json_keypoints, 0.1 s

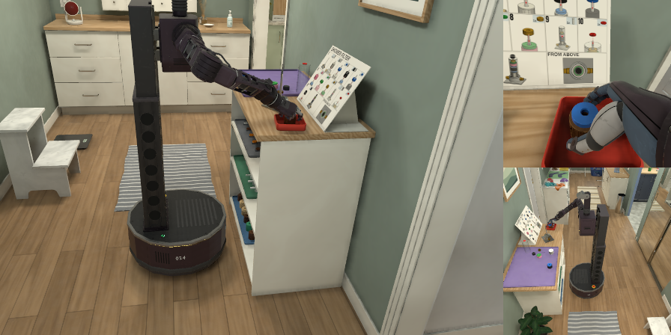R 470 -317 898, 30 52 -80, 88 -48 2, 62, tips 13 3 104, 20 77 106, 6 78 106, -8 36 48, -18 35 43. Base. Camera -31 -1793 1463, 20 86 -46, 98 -21 5
{"arm": {"points": [434.0, -379.6, 993.9, 433.9, -297.7, 897.2, 505.6, -336.5, 898.6], "thumb": [13.4, 3.2, 104.4], "index": [20.2, 76.7, 105.7], "middle": [5.8, 78.0, 105.5], "ring": [-8.4, 35.7, 47.8], "little": [-18.4, 34.6, 43.2]}, "base": [0.0, 0.0, 0.000]}

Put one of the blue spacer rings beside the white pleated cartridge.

{"arm": {"points": [434.0, -379.6, 994.0, 430.7, -295.9, 897.2, 508.9, -338.3, 898.7], "thumb": [12.4, -0.8, 104.5], "index": [20.2, 78.7, 105.7], "middle": [5.8, 79.0, 105.5], "ring": [-8.3, 32.7, 51.8], "little": [-18.4, 33.6, 46.2]}, "base": [-0.1, 0.1, 0.000]}
